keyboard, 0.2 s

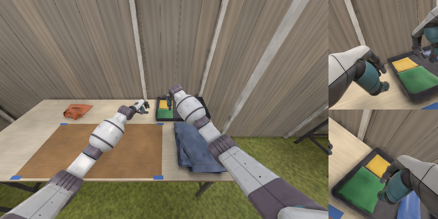R 48 639 745, 0 100 -4, -9 4 100, 26, tips 21 35 153, 30 81 155, 6 82 154. L -148 635 705, 37 85 36, -1 40 -92, 27, tips 22 -34 153, 30 -82 154, 6 -82 154. Base. Head 0 42. Camera 1549, 0 67 74, 100 0 0

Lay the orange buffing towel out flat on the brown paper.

R> d21 r23 s12 i3 q2 z14 thumb 0 -3 0 index 0 3 0 middle 0 3 0 L> a6 r21 s4 k2 e1 j4 z13 thumb 0 3 0 index 0 -2 0 middle 0 -3 0
